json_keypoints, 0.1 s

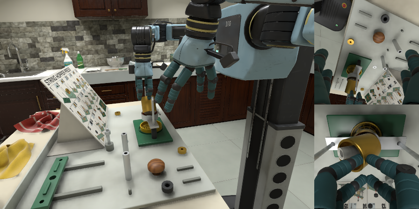R 423 0 169, 3 1 -100, -17 99 0, 1, tips 19 -10 130, 19 7 129, -19 6 129, -19 -6 129. L 315 279 250, 13 -22 -97, 85 52 0, 112, tips 18 66 131, 19 -66 131, -19 -66 131, -19 66 131. Base. Camera 398 680 377, -3 -94 -34, -100 5 -4
{"right": {"points": [418.7, -0.3, 288.6, 424.3, -9.9, 168.6, 420.9, 10.5, 168.6], "thumb": [18.6, -10.0, 130.4], "index": [18.6, 7.0, 128.9], "middle": [-18.6, 5.9, 128.9], "ring": [-18.6, -6.4, 129.0]}, "left": {"points": [298.9, 306.0, 366.2, 371.2, 313.6, 250.3, 258.7, 245.1, 250.5], "thumb": [18.5, 66.2, 131.4], "index": [18.6, -65.9, 131.3], "middle": [-18.6, -65.8, 131.4], "ring": [-18.6, 65.9, 131.0]}, "base": [0.0, 0.0, 0.000]}

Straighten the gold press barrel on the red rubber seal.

{"right": {"points": [419.0, 1.2, 292.0, 424.5, -8.2, 172.1, 421.1, 11.5, 172.1], "thumb": [18.6, -3.3, 127.6], "index": [18.6, -0.5, 125.6], "middle": [-18.6, -0.8, 126.0], "ring": [-18.6, 0.4, 126.1]}, "left": {"points": [298.5, 305.8, 366.4, 370.9, 313.4, 250.5, 258.4, 244.9, 250.6], "thumb": [18.5, 66.1, 131.4], "index": [18.6, -65.1, 131.3], "middle": [-18.6, -65.1, 131.4], "ring": [-18.6, 65.2, 131.1]}, "base": [-0.1, 0.0, 0.000]}
